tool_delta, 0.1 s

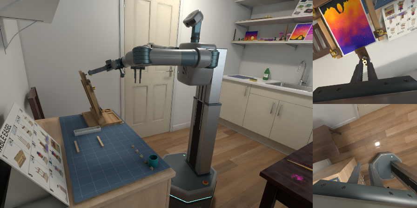R -158 308 1598, 0 100 0, 100 0 4, 30. L -425 177 1143, -83 28 -49, 43 -25 -87, 14. Base. Camera 1324, 2 31 95, 100 -5 0

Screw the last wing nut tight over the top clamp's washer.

R500500500500500500500 L500499508500500500486 B500500500
